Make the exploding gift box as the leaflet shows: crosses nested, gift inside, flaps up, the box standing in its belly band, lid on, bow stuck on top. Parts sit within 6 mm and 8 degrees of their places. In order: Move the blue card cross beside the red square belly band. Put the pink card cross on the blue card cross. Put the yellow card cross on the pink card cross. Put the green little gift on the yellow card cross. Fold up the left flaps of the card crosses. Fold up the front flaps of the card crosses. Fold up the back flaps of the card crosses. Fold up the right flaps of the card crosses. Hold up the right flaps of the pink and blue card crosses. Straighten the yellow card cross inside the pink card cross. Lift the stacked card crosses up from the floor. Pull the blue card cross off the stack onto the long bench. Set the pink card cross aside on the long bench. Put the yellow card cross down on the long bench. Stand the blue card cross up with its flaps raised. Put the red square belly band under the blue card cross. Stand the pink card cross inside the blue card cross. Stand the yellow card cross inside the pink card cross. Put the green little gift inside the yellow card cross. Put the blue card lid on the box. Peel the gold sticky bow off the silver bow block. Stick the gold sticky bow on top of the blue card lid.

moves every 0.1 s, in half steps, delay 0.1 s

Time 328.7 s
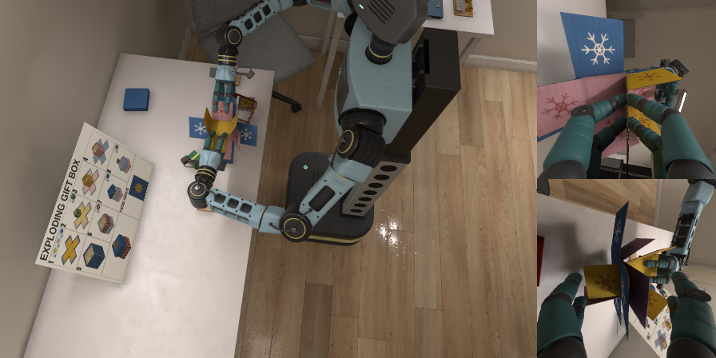C569 R469789425491559420494419441112t518434631i519567631m481566631r481434631e532754519 L465793400521515597502401515000t519507629i519495628m481496630r481507630e526774323

hold
hold
hold
hold
hold
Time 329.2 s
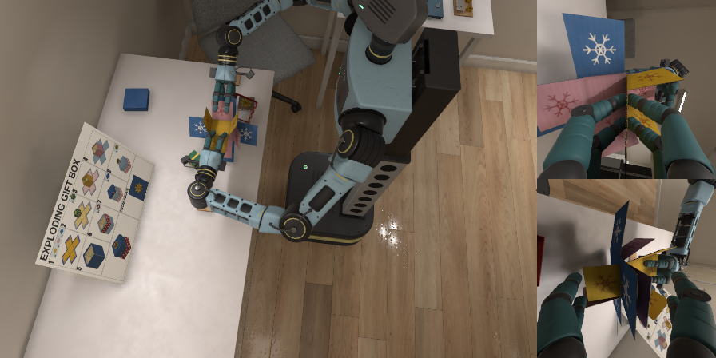C569 R469789425491559420494419441112t518434631i519567631m481566631r481434631e532754519 L465793400521515597502401515000t519507629i519495628m481496631r481507630e526774323

hold
hold
hold
hold
hold
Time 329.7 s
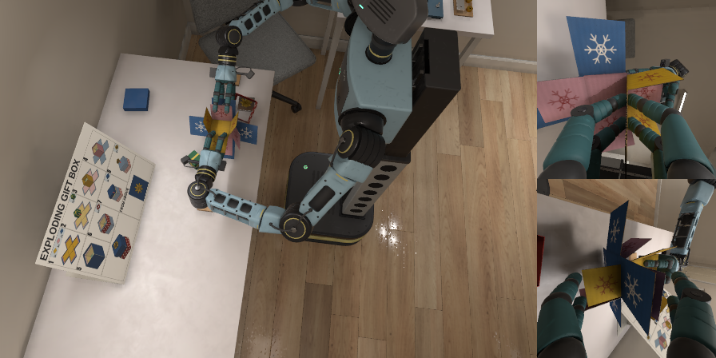C569 R469789425491559420494419441112t518434631i519567631m481566631r481434631e532754519 L465793400521515597502401515000t519507629i519495628m481496631r481506630e526774323

hold
hold
hold
hold
hold
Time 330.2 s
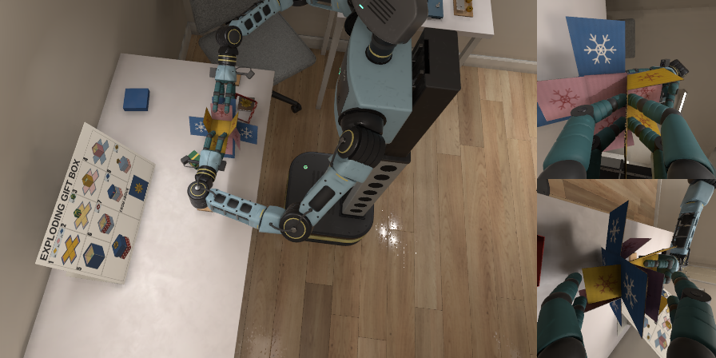C569 R469789425491559420494419441112t518434631i519567631m481566631r481434631e532754519 L465793400521515597502401515000t519507629i519495628m481496631r481506630e526774323

hold
hold
hold
hold
hold
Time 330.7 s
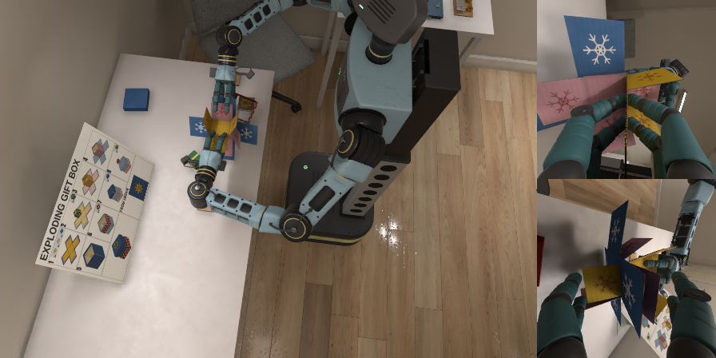C569 R469789425491559420494419441112t518434631i519567631m481566631r481434631e532754519 L465793400521515597502401515000t519507629i519495628m481496631r481506630e526774323

hold
hold
hold
hold
hold
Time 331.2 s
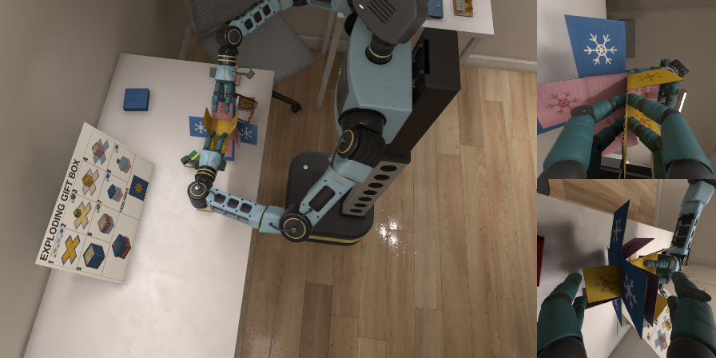C569 R469789425491559420494419441112t518434631i519567631m481566631r481434631e532754519 L465793400521515597502401515000t519507629i519495628m481496631r481506630e526774323

hold
Li500513493m500519489r500479487
hold
hold
hold
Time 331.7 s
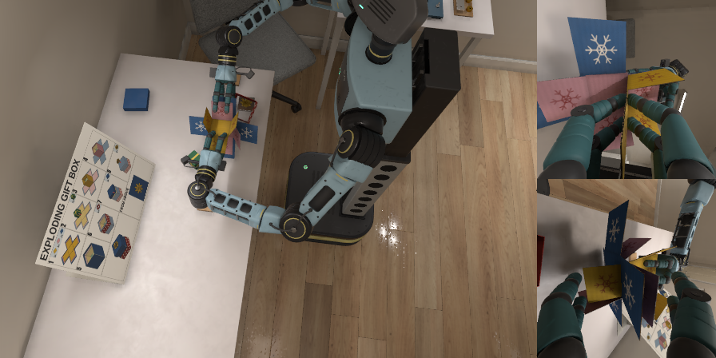C569 R469789425491559420494419441112t518434631i519567631m481566631r481434631e532754519 L465793400521515597502401515000t519507629i519495628m481495631r481506630e526774323

hold
hold
hold
hold
hold
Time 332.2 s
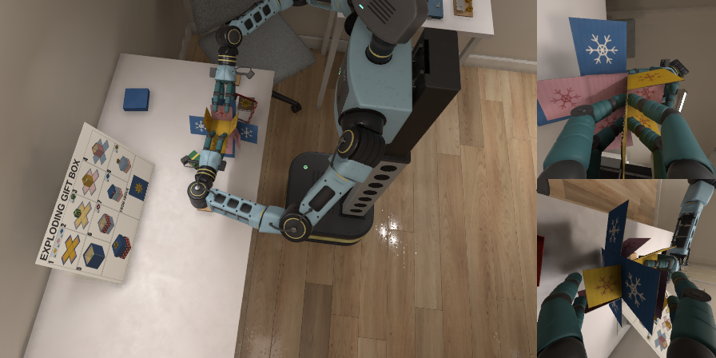C569 R469789425491559420494419441112t518434631i519567631m481566631r481434631e532754519 L465793400521515597502401515000t519507628i519495628m481495631r481506630e526774323

hold
hold
hold
hold
hold
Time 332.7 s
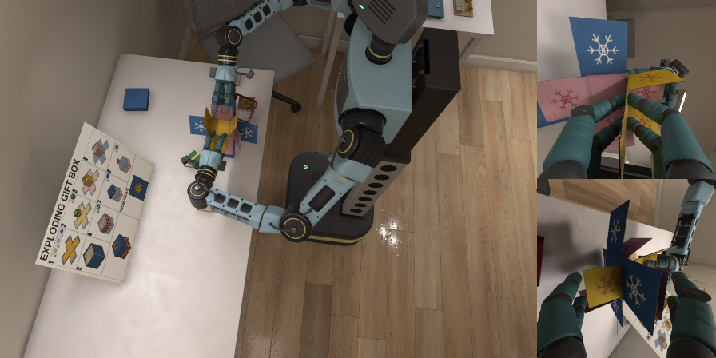C569 R469789425491559420494419441112t518434631i519567631m481566631r481434631e532754519 L465793400521515597502401515000t519507628i519495628m481495631r481506630e526774323

hold
hold
hold
hold
hold
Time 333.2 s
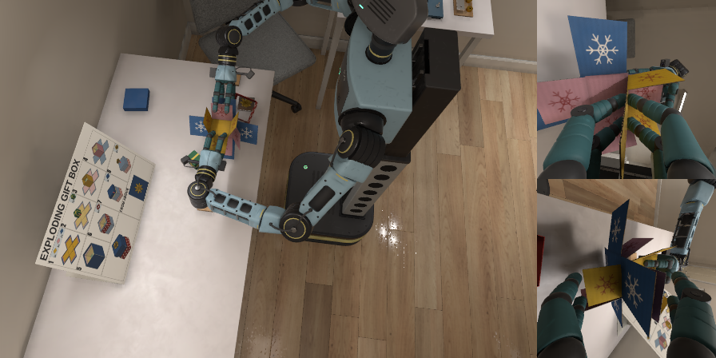C569 R469789425491559420494419441112t518434631i519567631m481566631r481434631e532754519 L465793400521515597502401515000t519507628i519495628m481495631r481506630e526774323

hold
hold
hold
hold
hold
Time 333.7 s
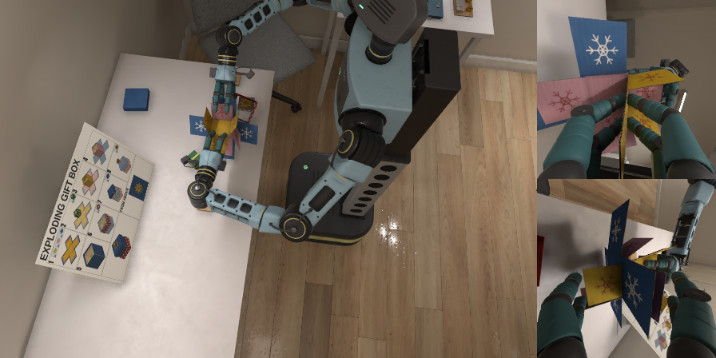C569 R469789425491559420494419441112t518434631i519567631m481566631r481434631e532754519 L465793400521515597502401515000t519507628i519495628m481495631r481506630e526774323

hold
hold
hold
hold
hold
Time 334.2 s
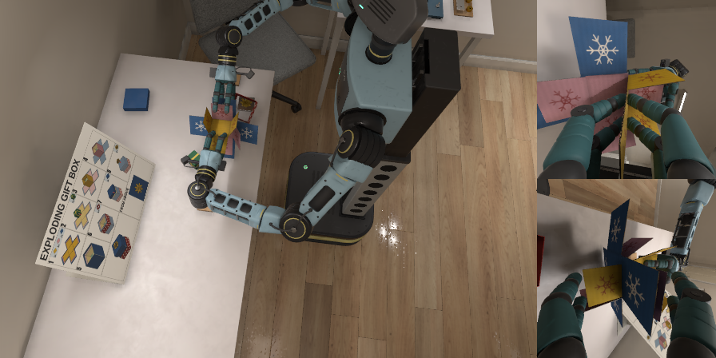C569 R469789425491559420494419441112t518434631i519567631m481566631r481434631e532754519 L465793400521515597502401515000t519507628i519495628m481495631r481506630e526774323

hold
hold
hold
hold
hold
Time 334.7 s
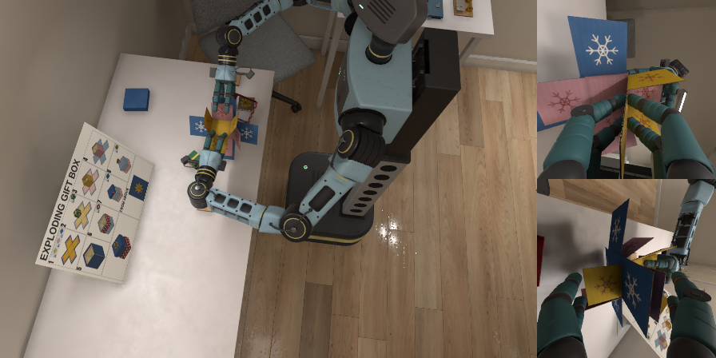C569 R469789425491559420494419441112t518434631i519567631m481566631r481434631e532754519 L465793400521515597502401515000t519507628i519495628m481495631r481506630e526774323

hold
hold
hold
hold
hold
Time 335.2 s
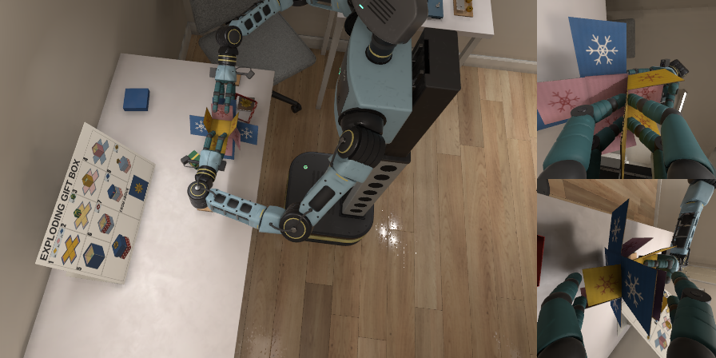C569 R469789425491559420494419441112t518434631i519567631m481566631r481434631e532754519 L465793400521515597502401515000t519507628i519495628m481495631r481506630e526774323

hold
hold
hold
hold
Lt500491496m500521488r500480488
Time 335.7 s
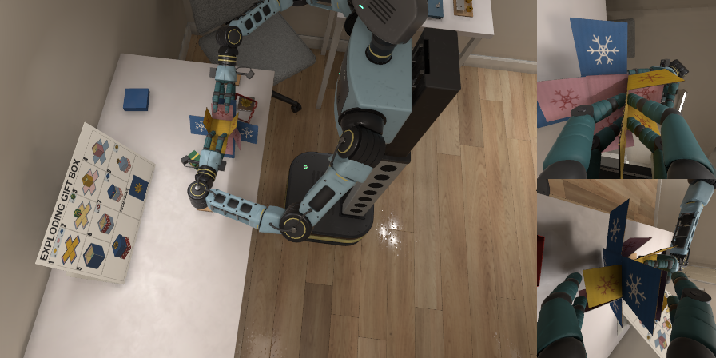C569 R469789425491559420494419441112t518434631i519567631m481566631r481434631e532754519 L465793400521515597502401515000t519507628i519495628m481495631r481506630e526774323

hold
hold
hold
hold
hold
